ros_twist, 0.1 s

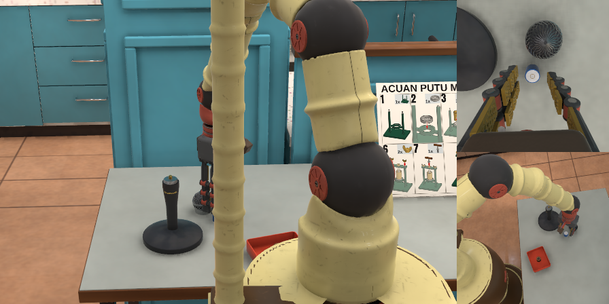R 560 217 53, 0 0 -100, 84 -54 0, 44. Camera -925 199 855, 91 -1 -41, -1 -100 0

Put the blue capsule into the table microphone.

twist: {linear: {x: 0.001, y: 0.000, z: -0.059}, angular: {x: 0.00, y: 0.00, z: 0.00}}
gripper: {position: 0.044}
